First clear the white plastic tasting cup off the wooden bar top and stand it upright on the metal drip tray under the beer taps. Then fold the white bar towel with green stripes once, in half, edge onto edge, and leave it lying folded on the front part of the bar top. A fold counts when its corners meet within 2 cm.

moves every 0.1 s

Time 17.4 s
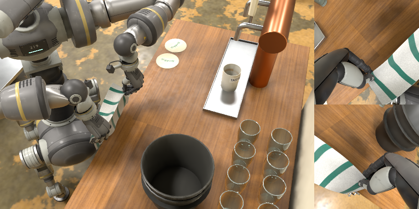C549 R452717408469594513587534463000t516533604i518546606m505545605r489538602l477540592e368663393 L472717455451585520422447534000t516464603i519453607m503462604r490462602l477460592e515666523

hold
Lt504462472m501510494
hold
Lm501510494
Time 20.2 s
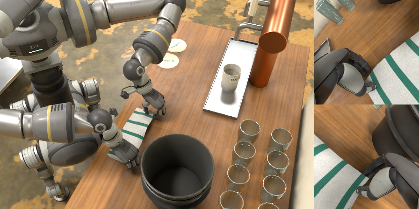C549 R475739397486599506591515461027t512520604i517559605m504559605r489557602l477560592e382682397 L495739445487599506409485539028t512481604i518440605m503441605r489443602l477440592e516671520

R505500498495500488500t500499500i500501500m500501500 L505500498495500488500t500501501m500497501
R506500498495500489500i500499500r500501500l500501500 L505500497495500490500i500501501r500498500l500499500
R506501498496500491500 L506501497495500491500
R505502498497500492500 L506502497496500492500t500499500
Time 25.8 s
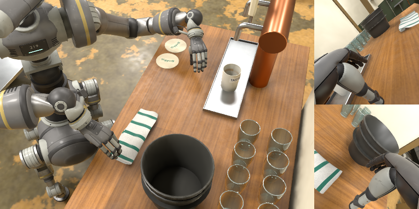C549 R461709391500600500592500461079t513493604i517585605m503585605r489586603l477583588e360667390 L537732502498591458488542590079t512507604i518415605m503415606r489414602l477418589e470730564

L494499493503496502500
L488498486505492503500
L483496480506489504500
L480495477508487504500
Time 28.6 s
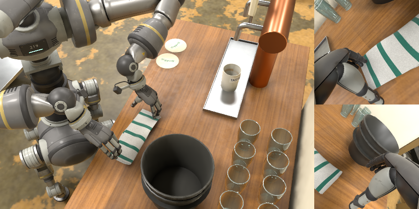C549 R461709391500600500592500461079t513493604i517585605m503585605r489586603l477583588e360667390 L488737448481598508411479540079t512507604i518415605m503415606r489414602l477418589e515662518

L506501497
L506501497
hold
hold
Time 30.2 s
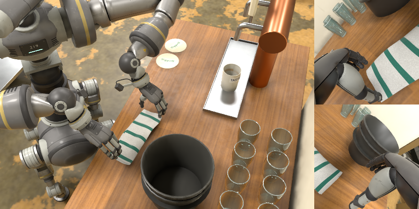C549 R461709391500600500592500461079t513493604i517585605m503585605r489586603l477583588e360667390 L494734446495600503415495552064t513498604i518421605m503422605r489423602l478425591e515665524

Lt500489501i500506501
Lt500500501i500502500
Lt500502500
L501501500500501499500
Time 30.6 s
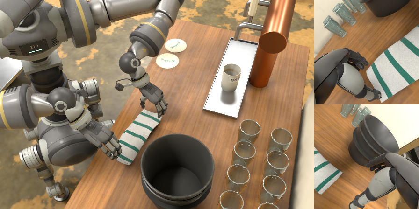C549 R461709391500600500592500461079t513493604i517585605m503585605r489586603l477583588e360667390 L494734446496600502415495552060t512496605i518424605m503424605r489423602l478425591e515666524

L501505501499501497500
L500509501497501496500
L499510501497501496500
L499510501498501497500
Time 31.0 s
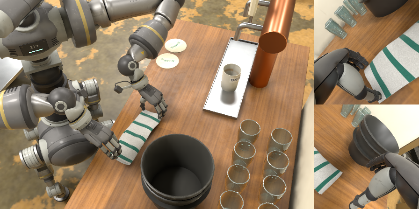C549 R461709391500600500592500461079t513494604i517585605m503585605r489586603l477583588e360667390 L494738447501600499416501554062t512497604i518424605m503424605r489423602l478424591e515667523

L500509501499501498500
L500508500t500498500i500502500m500502500r500501500l499500500
L501505499t500496500m500501500r500505500l499502500
L502503499t501482499i500509500m500504499r500507500l499503500
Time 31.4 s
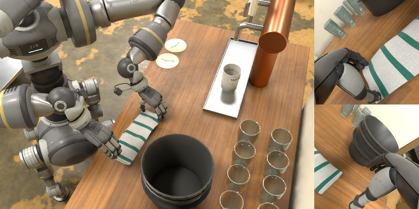C549 R461709391500600500592500461079t513493604i517585605m503585605r489586603l477583588e360667390 L494740446502600499416503555060t512498604i518425605m503425605r489426602l477428592e515666521

L503503499t503465495i499518499m500509499l500502500
L504503499t505451485i499526496m500515498r500505500l499502499
L504503499t505461484i500523494m500516497r500506500l499503499
L503502499t503481491i500516496m500512498r500507500l499503499
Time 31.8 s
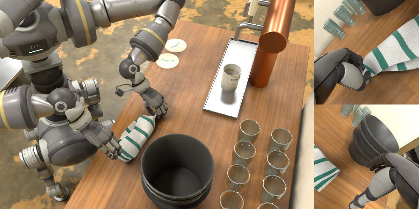C549 R461709391500600500592500461079t513493604i517585605m503585605r489586603l477583588e360667390 L496741446502600499416503555001t515457596i518446603m503440603r489434602l477433592e515667521

L502500499t500499500i500506499m500504500r500504500
L502500499t498513506i500500501m500501501r500504500l500503499
L503501498t497526508i500492502m500495502r500500499l500501499
L502501498t497527507i500490501m500494502r500499500
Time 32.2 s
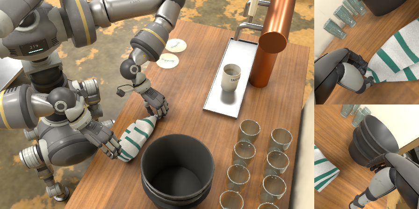C549 R461709391500600500592500461079t513494604i517585605m503585605r489586603l477583588e360667390 L497740445503600499416503555018t513471602i518442605m503440604r489437602l477435591e515667521

L501501499t499524504i500490501m500493502l500499500
Lt499521502i500497500m500498500
Lt500517501
Lt500514500
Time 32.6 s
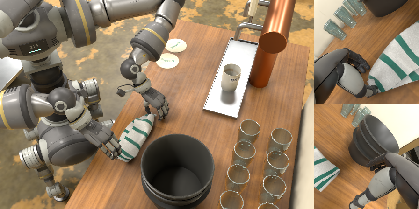C549 R461709391500600500592500461079t513493604i517585605m503585605r489586603l477583588e360667390 L497740445502600499416503555039t512487604i517436605m503436605r489436602l477435591e515666521

hold
Lt501508500
Lt501505500
Lt501503500
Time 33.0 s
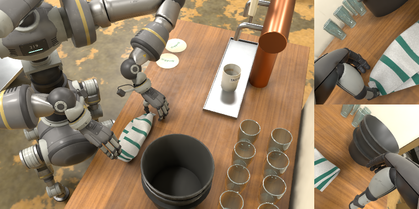C549 R461709391500600500592500461079t513493604i517585605m503585605r489586603l477583588e360667390 L497740445502600499416502555043t512491604i517436605m503436605r489436602l477435591e515666521

Lt501501501
Lt501503501i500498500m500498500r500498500l500497500
L498504502t502503501
L498504503t502505500i500496500m500496500r500496500l500496500
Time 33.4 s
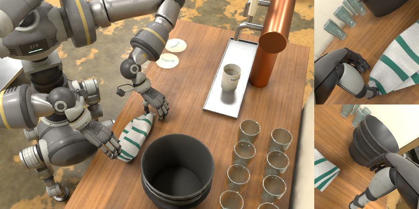C549 R461709391500600500592500461079t513493604i517585605m503585605r489586603l477583588e360667390 L497740445502600499416502555043t512489605i518435605m503434605r489434602l477432592e515666521

L497504503l500497500
L497504503t502508500i500496500m500496500r500496500l500496500
L497504503t502509500i500496500m500496500r500496500l500497500
L497504503
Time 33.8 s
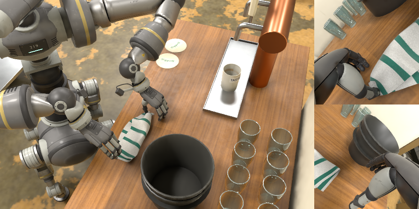C549 R461709391500600500592500461079t513493604i517585605m503585605r489586603l477583588e360667390 L496740446502600499416502555050t513492605i518430605m503430605r489429602l477427592e515667522

L497504503t501511499i500496500m500496500r500496500l500498500
L497504503l500497500
L497504503t500512499i500496500m500496500r500496500l500496499
Li500497500m500497500l500497499
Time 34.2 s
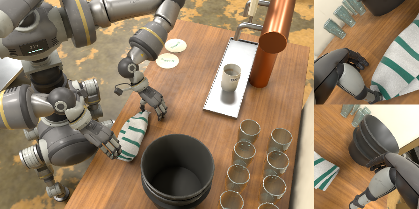C549 R461709391500600500592500461079t513493604i517585605m503585605r489586603l477583588e360667390 L495740446502600499416502555063t514501604i518425605m503425605r489425602l477424591e515667522

hold
Lt500503499
Lt500501500
Lt500499500
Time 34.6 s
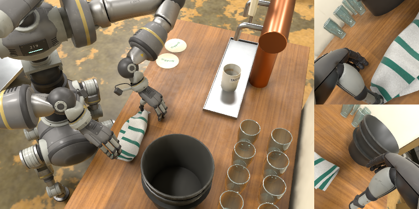C549 R461709391500600500592500461079t513493604i517585605m503585605r489586603l477583588e360667390 L494740446502600499416502555068t513504604i518424605m503424605r489424602l477424591e515667522

L500500501500500500500t500497501
L500494501502500503500t499497500
L500490500502499504500t499495501i500501500m500501500l500499500
L500489500502497503500t500494501i500502500r500503500l500502500
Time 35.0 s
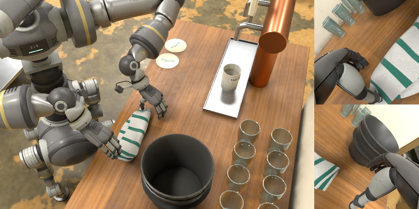C549 R461709391500600500592500461079t513493604i517585605m503585605r489586603l477583588e360667390 L494737447497600501416497553063t513500604i518425605m503425605r489424602l477423591e515667524

L499491501502495503500t500486501i500507500m500504500r500506500l500505501
L499493500501494502500t500498500i500501500m500501500r500501500l499500500
L499494501501494502500t500501500i500501500m500501500r500501500l499500500
L498495501501494502500t500494499i500504500m500503500r500499500l500499500
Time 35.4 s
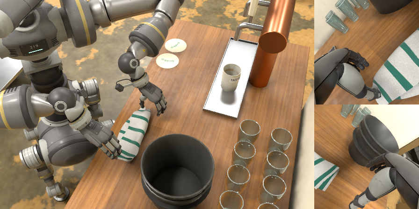C549 R461709391500600500592500461079t513493604i517585605m503585605r489586603l477583588e360667390 L494734447493600503411493546055t513495605i518428605m503427605r489427602l477426592e515665523

L498496502501492501500t500501499i500501500m500501500r500501500l500502500
L498498502501491501500t500499500i500502500m500503500r500503500l500503500
L497500502501490501500t500498500i500503500m500505500r500505500l500505500
L497500503500489500500t500495500i500504500r500505500l500504500
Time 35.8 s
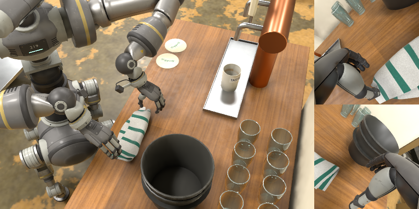C549 R461709391500600500592500461079t513493604i517585605m503585605r489586603l477583588e360667390 L492733448492600503406491532047t513491605i518432605m503431605r489431602l477430592e514661519

L496500502500489500500i500505500m500505500r500505500l500505500
L496500502500489500500t500496500i500504500m500505500r500505500l500504500
L497500503500489500500t500496500i500505500m500505500r500505500l500505500
L497500503500490500500t500496500i500505500m500505500r500505500l500505500
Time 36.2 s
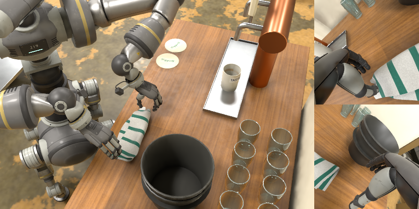C549 R461709391500600500592500461079t513493604i517585605m503585605r489586603l477583588e360667390 L491733449492600501402492516036t513486605i518438605m503438605r489437603l477436592e514658513

L496500503500490500500t500496500i500506500m500505500r500506500l500505500
L496501503500489500500t500496500i500505500m500505500r500505500l500505500e499497489
L497501502500489500500t500496500i500506500m500505500r500506500l500505500e499499489
L498500502500491500500t500495500m500505500l500504500
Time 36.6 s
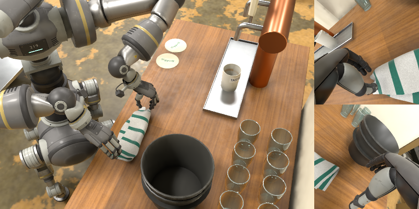C549 R461709391500600500592500461079t513493604i517585605m503585605r489586603l477583588e360667390 L489733450492600500400492500025t513481605i518445606m503444605r489444603l477442592e514657509

L498500502500494500500t500495500m500503500
Lt500495500
Lt500494499i500503499m500502500
Lt500499500i500500499m500501500
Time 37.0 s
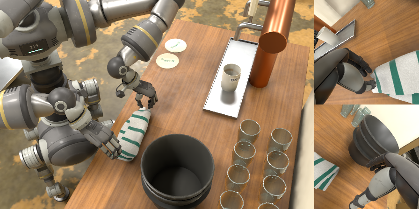C549 R461709391500600500592500461079t513493604i517585605m503585605r489586603l477583588e360667390 L489733451492600499400492496015t513475604i517448605m503447605r489446603l477444592e514656507

Lt500499500i500499500m500499500
Lm500499500
hold
L502500500500502500500
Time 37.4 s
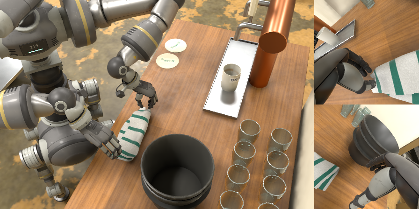C549 R461709391500600500592500461079t513493604i517585605m503585605r489586603l477583588e360667390 L489733451492600499400492497017t513475604i518446605m503446605r489446603l477444592e514656507

L505499500500506500500
L509498500500510500500
L512498501500514500500
L514498501500517500500
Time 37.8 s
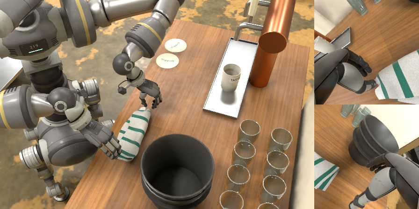C549 R461709391500600500592500461079t513493604i517585605m503585605r489586603l477583588e360667390 L493732451492600501401492514016t513475604i518446605m503446605r489446603l477444592e514659515

L514498501500517499500
L514498501500517499500
L514498501500517500500
L514498501500517500500
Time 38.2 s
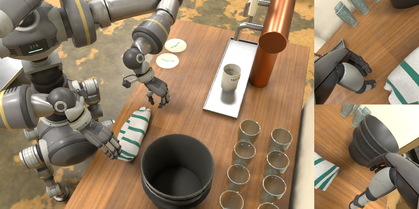C549 R461709391500600500592500461079t513493604i517585605m503585605r489586603l477583588e360667390 L500731452492600503408492539016t513475604i518446605m503446605r489446603l477444592e514670530

L514498501500518499500
L515498501500518499500
L514498501500517499500
L512499501499517498500t500501500r500499500
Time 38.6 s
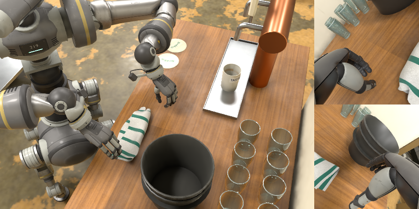C549 R461709391500600500592500461079t513493604i517585605m503585605r489586603l477583588e360667390 L506730452495600504422493562017t513475604i518446605m503446605r489446603l477444592e510688542

L510499501497516496500
L507500502495515494500i500499500m500499500l500499500
L504501503493514492500t500501500e483525520
L502502503492513491500t500501500i500499500m500498500r500499500e481524520
